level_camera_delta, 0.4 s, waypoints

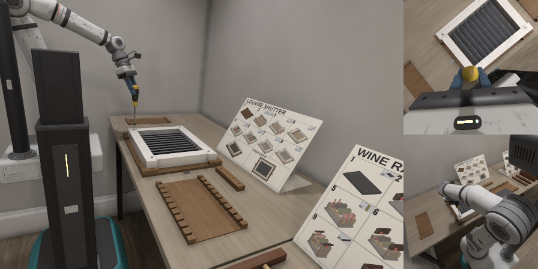R -304 198 1137, 42 91 -7, -15 0 -99, 32. Base. Camera 445, 3 32 95, 100 -9 0

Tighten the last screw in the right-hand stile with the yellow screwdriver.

R525479508500477500468 B500500500
